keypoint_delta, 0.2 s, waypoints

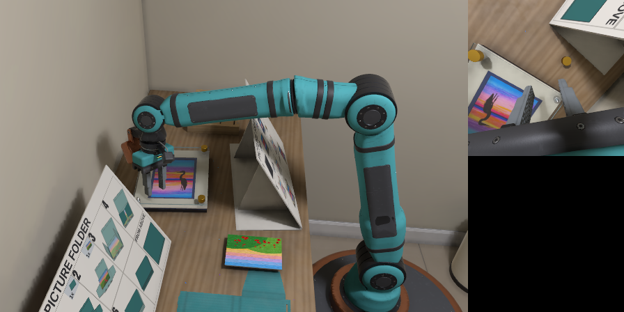R -185 893 991, 1 98 -19, -67 -13 -73, 40. Base. Camera 1001, 3 61 79, 100 -4 0

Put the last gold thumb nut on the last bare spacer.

R478529448501500486493497494 B500500500
